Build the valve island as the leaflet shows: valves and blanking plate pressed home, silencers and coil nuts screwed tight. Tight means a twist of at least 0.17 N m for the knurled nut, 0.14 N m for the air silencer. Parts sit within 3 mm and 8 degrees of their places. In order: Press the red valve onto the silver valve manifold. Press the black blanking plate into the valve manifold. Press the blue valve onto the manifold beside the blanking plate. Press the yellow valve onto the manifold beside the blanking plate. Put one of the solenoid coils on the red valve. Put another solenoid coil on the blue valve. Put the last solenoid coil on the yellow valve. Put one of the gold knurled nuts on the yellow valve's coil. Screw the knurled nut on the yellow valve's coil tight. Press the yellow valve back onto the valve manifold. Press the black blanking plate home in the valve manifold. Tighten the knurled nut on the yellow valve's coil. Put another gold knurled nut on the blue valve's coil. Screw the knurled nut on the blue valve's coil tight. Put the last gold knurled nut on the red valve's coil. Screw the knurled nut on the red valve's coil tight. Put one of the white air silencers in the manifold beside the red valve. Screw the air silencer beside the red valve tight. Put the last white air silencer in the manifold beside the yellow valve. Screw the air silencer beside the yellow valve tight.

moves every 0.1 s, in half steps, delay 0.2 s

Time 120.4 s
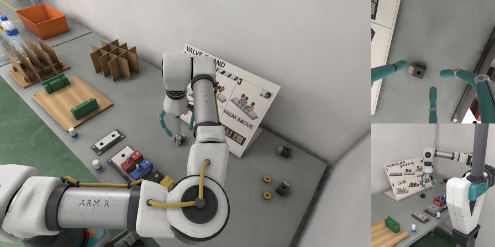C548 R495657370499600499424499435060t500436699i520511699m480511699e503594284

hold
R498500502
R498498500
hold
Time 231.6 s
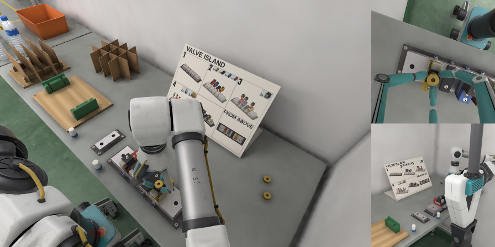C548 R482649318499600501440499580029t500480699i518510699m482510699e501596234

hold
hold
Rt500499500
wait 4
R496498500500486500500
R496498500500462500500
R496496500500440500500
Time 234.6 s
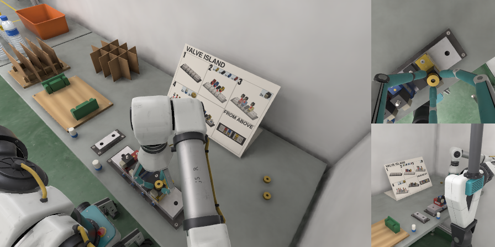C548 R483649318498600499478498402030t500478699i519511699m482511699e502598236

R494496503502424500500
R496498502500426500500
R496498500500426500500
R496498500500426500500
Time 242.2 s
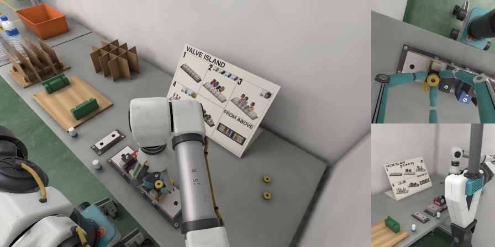C548 R482649318498600501440498580030t500478699i518510699m481511699e501596234

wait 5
R496498502500486500500
R496498502500462500500
R496498502500440500500
R496498500500428500500
R496498500500426500500
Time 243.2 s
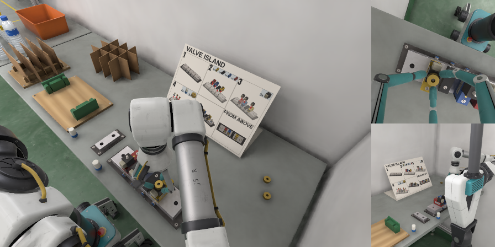C548 R482649318498600501430498571030t500478699i518510699m481511699e501596234

R498496500502424500500
R498496502502424500500
R496496502502424500500
R494498503500426500500
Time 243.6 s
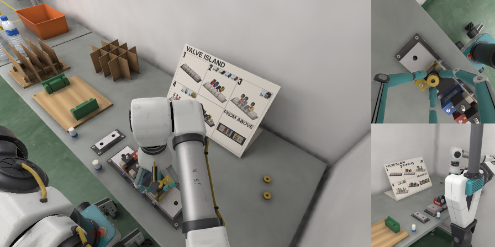C548 R482649318498600501405498532030t500478699i518510699m481511699e501595234

R496498502500426500500
R496498502500426500500
R496496502502424500500
R496496502502424500500
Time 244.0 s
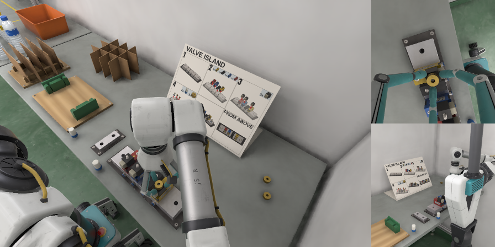C548 R482649318497600500401497487030t500478699i518510699m481511699e501597235

R498496502502424500500
R498498502500426500500
R496498502500426500500
R496498502500426500500
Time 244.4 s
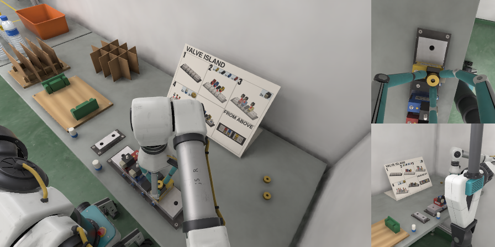C548 R483649318497600500418498443030t500478699i518510699m481511699e501597235

R496496502502424498500
R496496502502424500500
R494498503500424500500
R494498503500426500500
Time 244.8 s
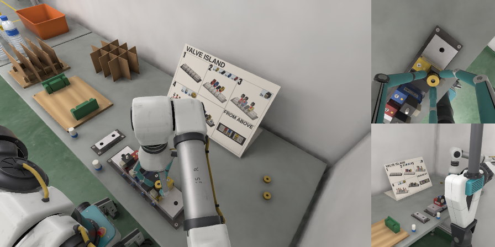C548 R483649318498600499452498412030t500478699i518510699m481511699e502598236

R496498502500426500500
R498496500502426500500
R496496500500424500500
R496496500500424500500
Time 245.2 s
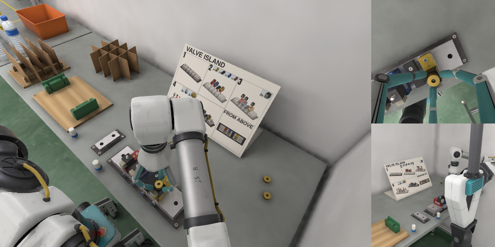C548 R483649318498600498496498400030t500478699i518510699m481511699e502600236

R496498502500424500500
R498498502502426500500
R496498502502440500500
R496496502500464500500
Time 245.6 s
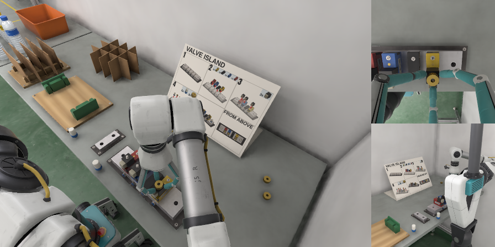C548 R483649318499600498542499409030t500478699i518510699m481511699e502600237

hold
hold
hold
hold
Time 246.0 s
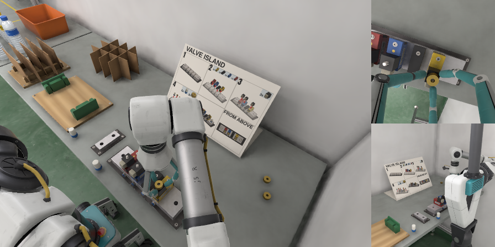C548 R483649319499600498560499420030t500478699i518510699m481511699e502601237

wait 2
Rt500505500i496498500m504498500
hold
Rt500505500i496498500m504498500
Rt500499500i500500499m504498500
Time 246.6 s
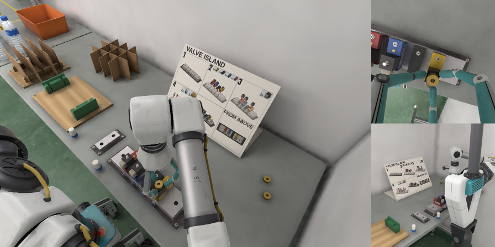C548 R483649318499600498560499420026t500481699i517510700m483510699e502601237

Rt500501500i498499500m501500500
Rt500505498i493496498m505497498
R496498502t500508498i491494497m508495497
Rt500506498i493496497m507496497
Rt500507498i492496497m508495497
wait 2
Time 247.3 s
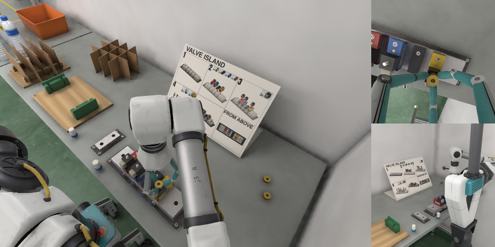C548 R483649319499600498560499420020t500483699i514508699m486509699e502601237

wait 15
R496498502500518500500
R496498502500550500500
R496498502500578500500
R496496502500592498500
R496498502500596498500
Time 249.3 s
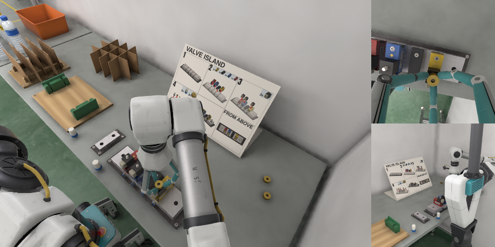C548 R483649319499600498539499408020t500484699i514508699m486509699e502600237

R496498502498596498500
R496498500498598500500
R496498502498598500500
R498496500500598500500
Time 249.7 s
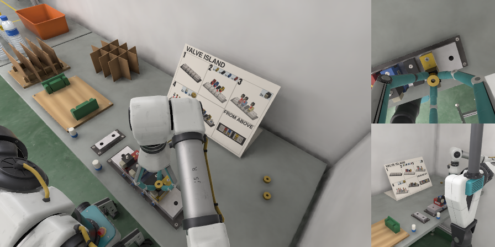C548 R483649318499600498481498402020t500484699i514508699m486509699e502600237

R496498502500596500500
R496498502500596500500
R496498502498596500500
R496498502498598500500
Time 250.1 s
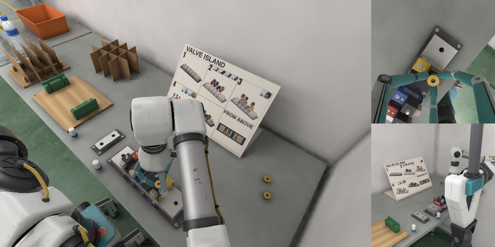C548 R482649318498600499429498430020t500484699i515508699m486509699e502598235

R496498502498598498500
R496498502498598498500m506493497
R496498502500596500500
R496498502500596500500
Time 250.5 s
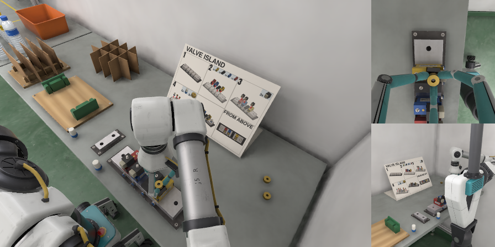C548 R482649318498600500402498482020t500484699i515508699m486509699e502598235

R496498500500598500500i490496497m507494498
R496498502498598500500m506494498
R496498502498598500500
R496498502498596500500i491496497
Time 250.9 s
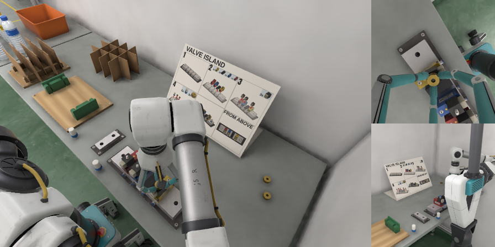C548 R482649318498600501409498541020t500484699i514509699m486509699e501596234

R498498502500578500500
R498498502500548500500
hold
hold
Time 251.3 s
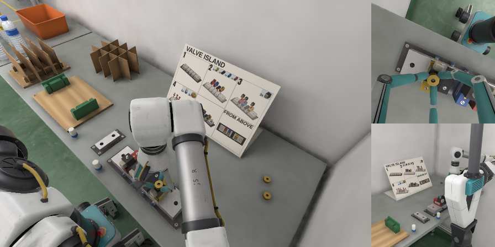C548 R482649318498600501438498579020t500484699i514509699m486509699e501596234

hold
Rt500505499i492497498m506495498
Rt500502499i497499499m502498499
Rt500499500i501500500m499500500
Rt500499500i501501500m499501500
Rt500498500i501501500m498501500
Rt500497500i502501500m497501500
Rt500498500i502501500
Ri502501500
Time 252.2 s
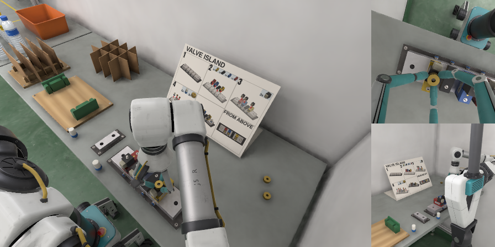C548 R482649318498600501440498580024t500481699i516509699m485510699e501596234

Ri502501500
hold
Ri501501500
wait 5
Ri500501501
Ri500500501
hold
hold
R496496502
hold
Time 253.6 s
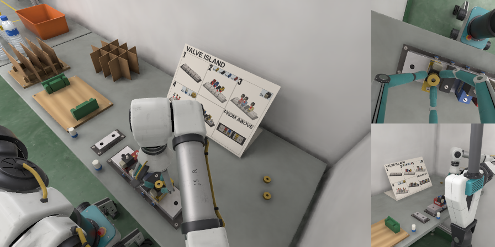C548 R482649318498600501440498580028t500480699i518511700m483510699e501596234

hold
Rt500499500
Rm499500500
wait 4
R496496502
hold
Rm499500501
hold
Rt500499500
hold
R496498502500496500500
R494498503500474500500
R494498503500450500500
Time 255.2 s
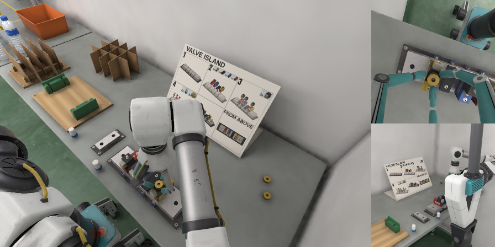C548 R482649318498600501440498580031t500478699i519511700m481511700e501596234

R496496502500432500500
R498496502500426500500
R498496502502424500500
R496498500502426500500
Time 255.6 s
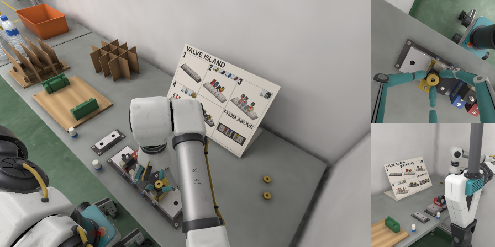C548 R482649318498600501419498558031t500478699i519511700m481511700e501597235

R496498500502426500500
R496498500500426500500
R496496502500424500500
R496496504500424500500
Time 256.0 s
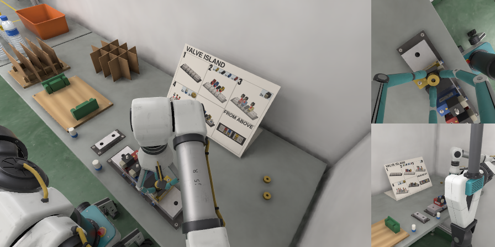C548 R482649318497600501401497516031t500478699i519511700m481511700e501597234

R496496502502424500500
R496498502502426500500
R496498502500426500500
R496498502500424500500
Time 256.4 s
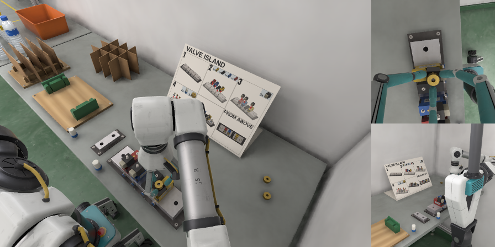C548 R483649318497600500405497470031t500478699i519511700m481511700e501598235

R496498504500424500500
R496496502502426500500
R496496502502426500500
R496496502500426500500
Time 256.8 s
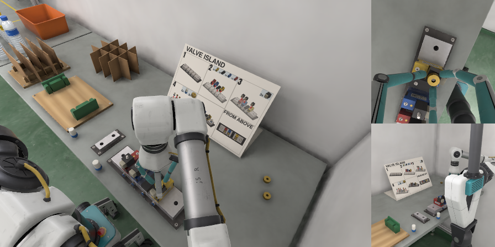C548 R483649318497600499429497430031t500478699i519511700m481511700e502600236

R496498502500424500500
R496498502500424500500
R496498500502424500500
R496496500502426500500
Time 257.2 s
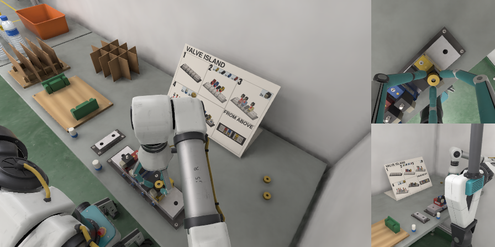C548 R483649319498600498467498405031t500478699i519511700m481511700e503601237

R498496500502426500500
R496496502500426500500
R496498502500424500500
R494498505500424500500
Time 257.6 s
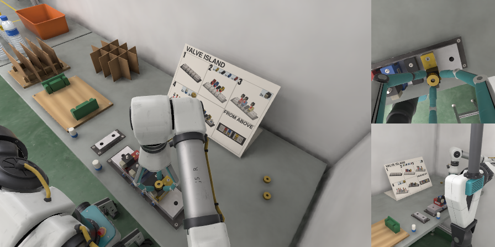C548 R483649318499600498513499401031t500478699i519511700m481511700e502601237

R496498502502428500500
R496496502502450500500
R496496500
hold
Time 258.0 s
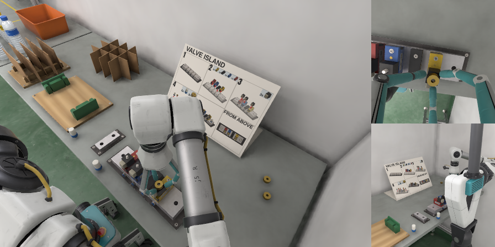C548 R483649319499600498555499417031t500478699i519511700m481511700e502602237

hold
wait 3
Rt500504501i495497500m506497500
hold
Rt500505500i495497500m506497499
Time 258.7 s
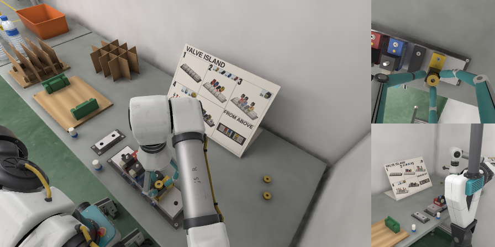C548 R483649319499600499560499420031t500478699i518511700m481511700e502601237

Rt500506499i499499499m501499499
Rt500502499i498499499m502499499
Rt500505498i493496497m508496497
Rt500509497i488493496m513492496
Rt500510497i486492495m515492495
Rt500510497m514492495
hold
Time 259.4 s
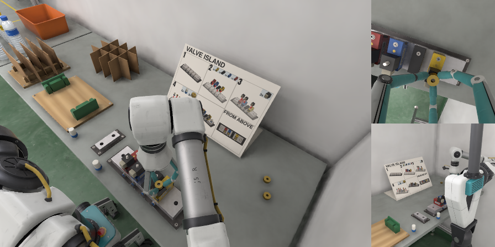C548 R483649319499600499560499420020t500484699i514508699m486508700e502601237

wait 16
R496496502498518500500
R496496502498550500500
R496498502498578500500
R496498502500592498500
R496496502500596498500
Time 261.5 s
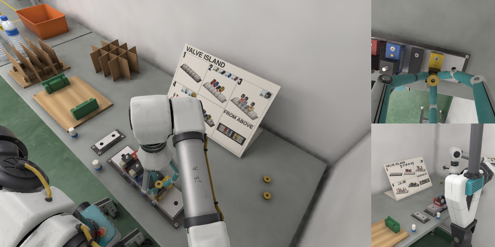C548 R483649319499600498539499408020t500484699i514508699m486509700e503602238

R496496502500598498500
R498496502498598500500
R498498502498598500500
R496498502500596500500
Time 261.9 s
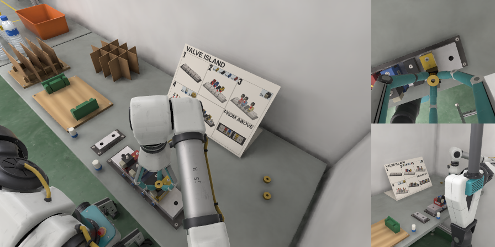C548 R483649318499600498481498402020t500484699i514508699m486509700e502601237

R496496502500596498500
R496496502500598498500
R496498502498598500500
R496498502498598500500t500508498i488495496m511491496
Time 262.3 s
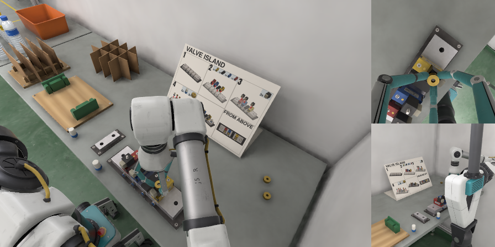C548 R483649318498600499429498430020t500484699i514508699m486509700e502600236

R496498502498596500500t500506499i490496497m509492497
R496496502500596500500t500506498
R496496502500598500500
R496498502500598500500t500507498i488495496
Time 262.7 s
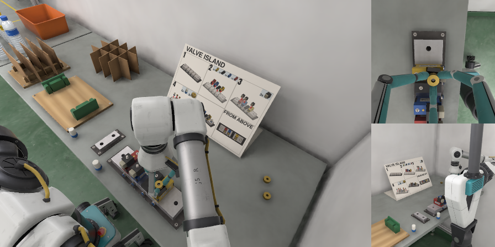C548 R482649318497600500402497482020t500484699i515508700m486508700e502599235

R496498502498598500500
R496498502498596500500
R496498502498596500500m510492496
R496498500498598498500t500509498i487495496m509489496
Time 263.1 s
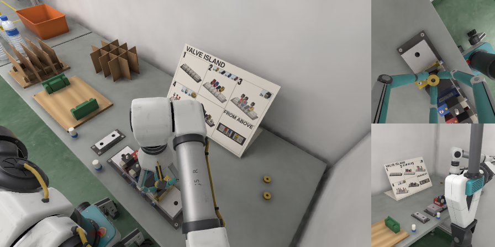C548 R482649318498600501409498541020t500483699i515508700m487511700e501597234

R498498500500580498500t500510497i486495495m508485495
R498498502500548498500m507481495
Rm507484495
Ri489493496
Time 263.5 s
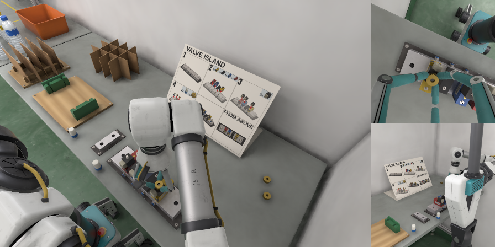C548 R482649318499600501439498579019t500483700i512508699m488511699e501596234

Rm507485495
hold
R498498502t500506498i495497498m504492498
Rt500501500i500501500m501500500
Rt500499500i501501500m500501500
Rt500498500i501501500m499501500
R496498502500500500500t500498500i501501500m497500500
Rt500497500i502501500m497500500
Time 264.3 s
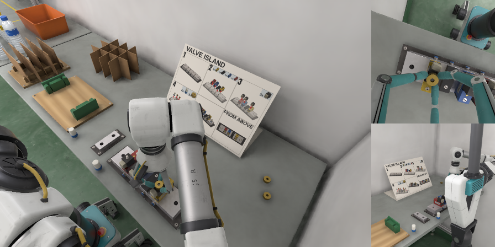C548 R482649318499600501440498580023t500481700i514509699m488512699e501596234

Ri503502500m496501500
Ri503502500
hold
hold
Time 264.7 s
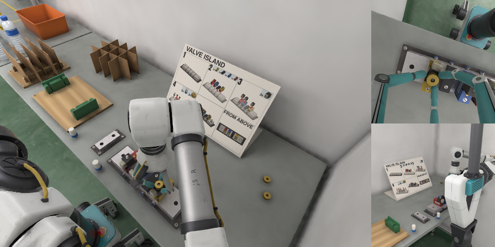C548 R482649318499600501440498580030t500478700i517511699m483513699e501596234

Ri501500500m499500500
Rm499499500
hold
Ri501500500m499499500
Rm499499500
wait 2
R496496502500486500500
R496496502500462500500
R498496502500440500500
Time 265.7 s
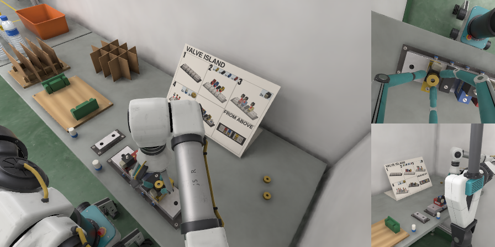C548 R482649318499600501440498580031t500478700i519511699m481511699e501597234

R498498502500428500500
R496498502500424500500
R496498502502424500500
R496496502502424500500
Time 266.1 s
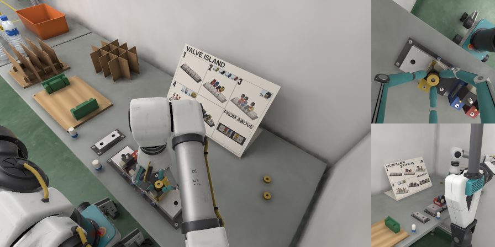C548 R482649318498600501416498554031t500478700i519511699m481511699e501597234

R496496500502426500500
R496498502500426500500
R496498502500426500500
R496498502500424500500
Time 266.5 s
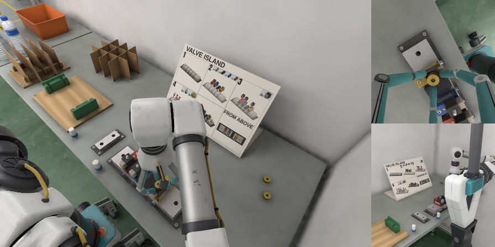C548 R482649318498600501401497510031t500478700i519511699m481511699e501597234

R498496502500424500500
R496496502500424500500
R496496502502426500500
R496498502502426500500
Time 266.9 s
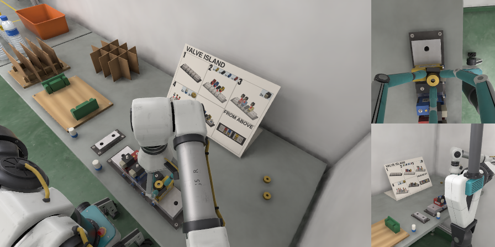C548 R482649318497600500407497464031t500478700i519511699m481511699e502599235

R496498502502426500500
R496498504500424500500
R498496504500424500500
R496496502500424500500
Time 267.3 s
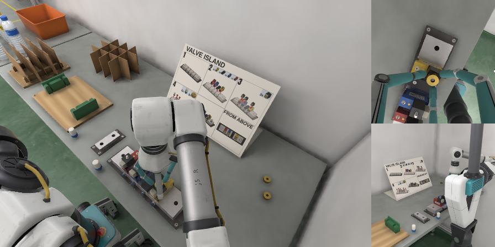C548 R482649318497600499432498426031t500478700i519511699m481511699e502600236

R496496502502426500500
R496498502502426500500
R496498502502426500500
R496498502500424500500
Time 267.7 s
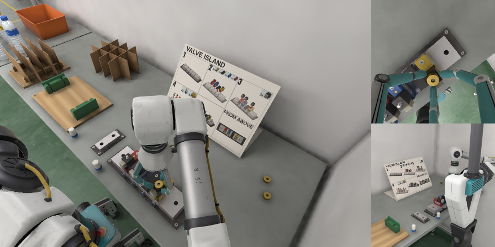C548 R483649318498600499473498404031t500478700i519511699m481511699e502601237

R494496503500424500500
R496496502500424500500
R496496500500426500500
R496498500502426500500
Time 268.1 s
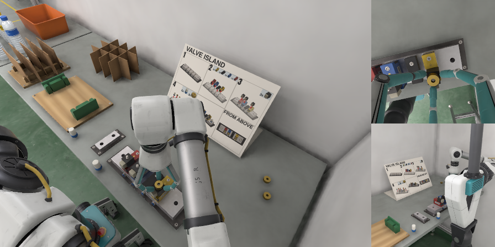C548 R483649319498600498519498402031t500478700i519511699m481511699e503603238

R496498502502438500500
hold
R496496502500486500500
hold
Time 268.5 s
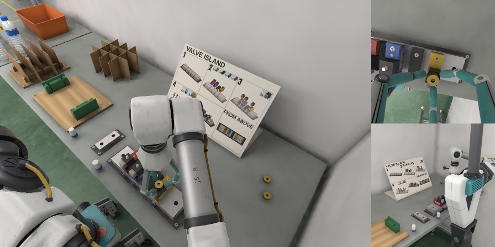C548 R483649319499600498557499418031t500478700i519511699m481511699e502602237

hold
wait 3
Rt500506500i496498500m504497500
hold
Rt500506500i496498500m504497500
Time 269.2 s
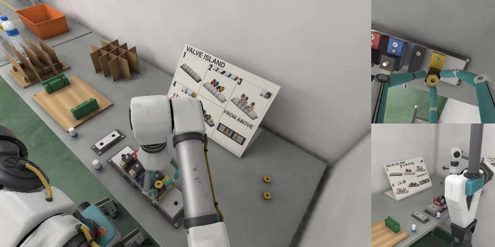C548 R483649319499600498560499420029t500479700i518511699m482511699e503602238

Rt500501500i501500500m504498500
Rt500504499i496497499m504498499
Rt500508497i491494497m509495497
hold
hold
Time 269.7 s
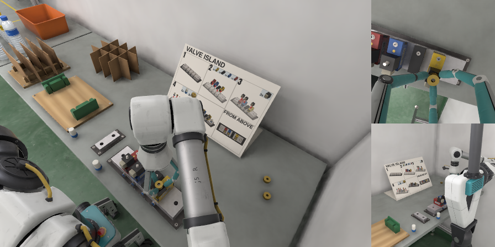C548 R483649319499600498560499420022t500484700i517510700m485509700e503603238

hold
hold
Rm508495497
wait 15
R496498502500518500500
R496498502500550500500
R496498502498578500500
R496498502498592500500
